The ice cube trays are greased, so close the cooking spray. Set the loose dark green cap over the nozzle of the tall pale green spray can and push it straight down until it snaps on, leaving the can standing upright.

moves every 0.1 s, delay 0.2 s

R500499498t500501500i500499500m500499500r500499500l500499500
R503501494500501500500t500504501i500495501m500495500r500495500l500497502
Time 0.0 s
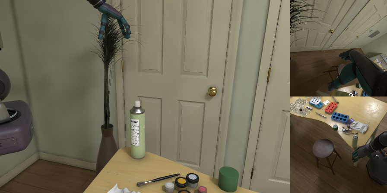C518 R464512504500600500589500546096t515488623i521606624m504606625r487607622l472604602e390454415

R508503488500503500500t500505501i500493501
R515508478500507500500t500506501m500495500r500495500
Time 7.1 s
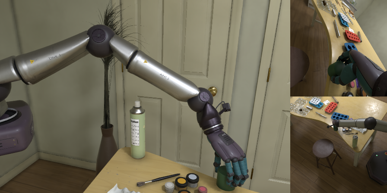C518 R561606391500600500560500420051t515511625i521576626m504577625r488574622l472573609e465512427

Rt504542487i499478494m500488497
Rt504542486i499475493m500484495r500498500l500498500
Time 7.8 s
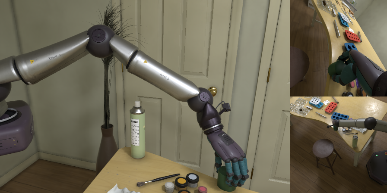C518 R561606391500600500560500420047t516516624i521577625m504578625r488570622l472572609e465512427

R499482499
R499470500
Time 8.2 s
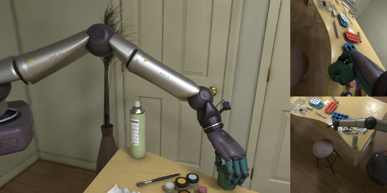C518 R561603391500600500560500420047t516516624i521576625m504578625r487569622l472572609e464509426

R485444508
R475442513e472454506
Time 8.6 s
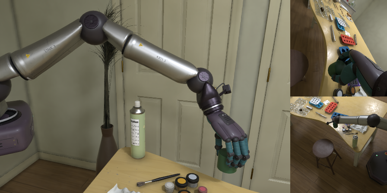C518 R558586393500600500560500420047t516516624i521576625m504578625r487569622l472572609e457496428

R456459527
R453463530
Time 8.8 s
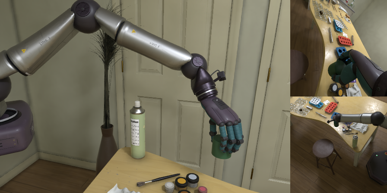C518 R554579395500600500560500420047t516516624i521576625m504578625r487569622l472572609e454491428

R451464531
R450464530t502542486i499474493m501484496r501495499
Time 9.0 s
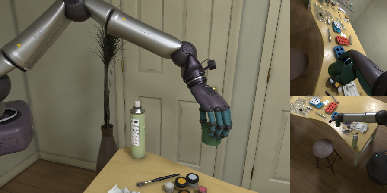C518 R546571399500600500560500420047t516516624i521576625m504578625r487569622l472572609e446484431

R450465529501500500500
R451467528
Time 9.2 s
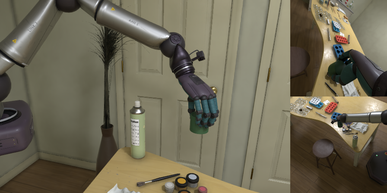C518 R538565405500600500561499420047t516516624i521576625m504578625r487569622l472572609e438477434

R452470529
R450474530500500501500
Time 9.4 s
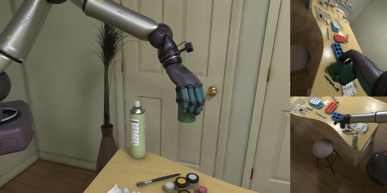C518 R529559410501600500561499420047t516515624i521576625m504578625r488569622l472572609e429471435

R448479531
R446487531
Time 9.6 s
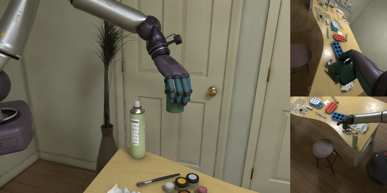C518 R521553415501600501561500420047t516515624i521576625m504577625r488569622l472572609e420466435

R448494530
R454502525
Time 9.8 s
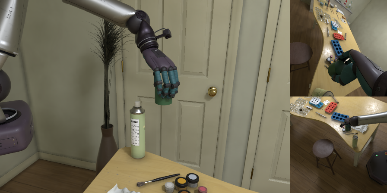C518 R512549421501600500561500421047t516515624i521576625m504577625r488569622l472572609e411462434

R464506520
R477509512
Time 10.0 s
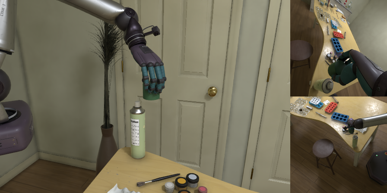C518 R503548426501600500561500420047t516515624i521576625m504577625r488569622l472572609e404459432

R488509505t501542486
R495506501
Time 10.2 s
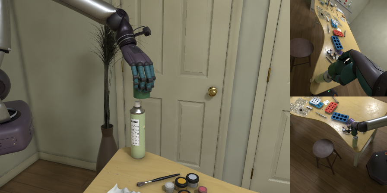C518 R496549430501600500561500420047t516515624i521576625m504577625r488569622l472572609e399458430

hold
hold
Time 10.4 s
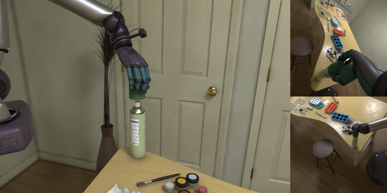C518 R493550432501600500561500420047t516515624i521576625m504577625r488569622l472572609e398457430

hold
hold
